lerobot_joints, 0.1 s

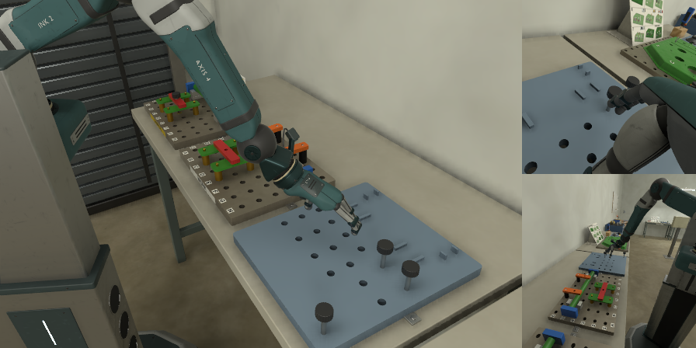R joints 104 57 98 -16 37, -60 -626 964, 31 -26 -91, -67 -74 -1, 96, tips 15 -12 123, 24 105 125, 6 106 126. Torso joints 814. Base. Camera -750 -482 1529, 84 0 -54, -4 -100 -6
{"j1.pos": 103.8, "j2.pos": 56.6, "j3.pos": 97.5, "j4.pos": -16.5, "j5.pos": 36.8, "grip.pos": 100, "thumb_x.pos": 14.8, "thumb_y.pos": -11.8, "thumb_z.pos": 123.1, "index_x.pos": 23.5, "index_y.pos": 104.7, "index_z.pos": 124.7, "middle_x.pos": 6.2, "middle_y.pos": 105.8, "middle_z.pos": 125.7, "t1.pos": 813.6, "forward.pos": 0.0, "left.pos": 0.0, "turn_left.pos": 0.0}

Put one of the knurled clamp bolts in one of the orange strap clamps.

{"j1.pos": 103.7, "j2.pos": 56.6, "j3.pos": 97.6, "j4.pos": -16.6, "j5.pos": 36.8, "grip.pos": 100, "thumb_x.pos": 14.8, "thumb_y.pos": -12.1, "thumb_z.pos": 123.4, "index_x.pos": 23.7, "index_y.pos": 105.8, "index_z.pos": 124.5, "middle_x.pos": 6.2, "middle_y.pos": 106.0, "middle_z.pos": 125.7, "t1.pos": 813.6, "forward.pos": 0.1, "left.pos": 0.0, "turn_left.pos": -2.1}
